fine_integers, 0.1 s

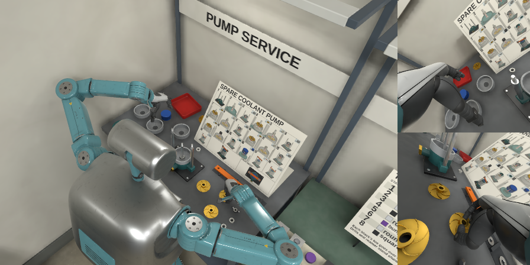R 419 -194 4, -8 11 -99, 80 60 0, 7, tips 18 31 106, 19 62 108, 6 43 71. L 491 237 214, 0 -1 -100, -100 5 0, 96, tips 15 12 123, 24 -104 125, 6 -106 126. Base. Camera -222 -476 1240, 53 37 -76, 60 -80 3
41921,-19399,433,-13487,-27002,-947,692,1803,3072,10586,1865,6198,10750,634,4330,7113,49088,23742,21381,21635,-22719,77,9600,1510,1229,12293,2406,-10421,12484,612,-10640,12555,0,0,0

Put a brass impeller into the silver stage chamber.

41881,-19291,2951,-13666,-26927,-965,0,1825,3781,10272,1924,5300,10416,634,4329,6896,49087,23759,21410,21636,-22719,80,9600,1507,1232,12292,2415,-10608,12455,604,-10590,12548,-7,-4,0
